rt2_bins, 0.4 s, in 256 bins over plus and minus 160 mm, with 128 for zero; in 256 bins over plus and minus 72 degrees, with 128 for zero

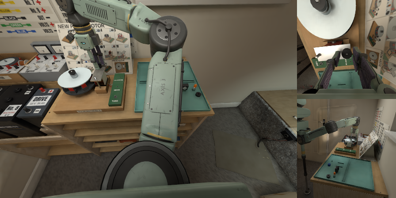R 725 228 156, 0 0 -100, 99 -11 0, 36. Base. Head -3 52. Camera 231 -4 467, 62 -4 -78, -6 -100 0

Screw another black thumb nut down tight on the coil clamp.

0 128 129 127 128 128 171 178 128 128 128 128 128
